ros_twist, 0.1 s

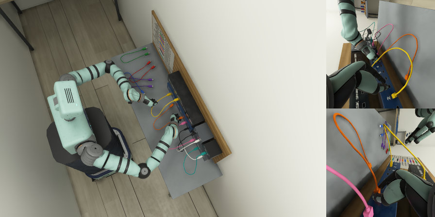R 642 -188 967, 71 0 -70, 0 100 0, 2, tips 13 28 104, 13 49 105, 5 37 58. L 529 -22 1027, 66 26 -71, -36 93 0, 0, tips 13 -32 105, 14 -47 106, 5 -37 62. Base. Camera 287 -607 2576, 16 31 -94, 91 -42 2

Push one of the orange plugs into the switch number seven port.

right_twist: {linear: {x: 0.000, y: 0.000, z: 0.000}, angular: {x: 0.00, y: 0.00, z: 0.00}}
right_gripper: {position: 0.000}
right_thumb: {thumb_x: 0.000, thumb_y: 0.000, thumb_z: 0.000}
right_index: {index_x: 0.000, index_y: 0.000, index_z: 0.000}
right_middle: {middle_x: 0.000, middle_y: 0.000, middle_z: 0.000}
left_twist: {linear: {x: 0.000, y: 0.000, z: 0.000}, angular: {x: 0.00, y: 0.00, z: 0.00}}
left_gripper: {position: 0.000}
left_thumb: {thumb_x: 0.000, thumb_y: 0.000, thumb_z: 0.000}
left_index: {index_x: 0.000, index_y: 0.000, index_z: 0.000}
left_middle: {middle_x: 0.000, middle_y: 0.000, middle_z: 0.000}
cmd_vel: {linear: {x: 0.000, y: 0.000}, angular: {z: 0.00}}
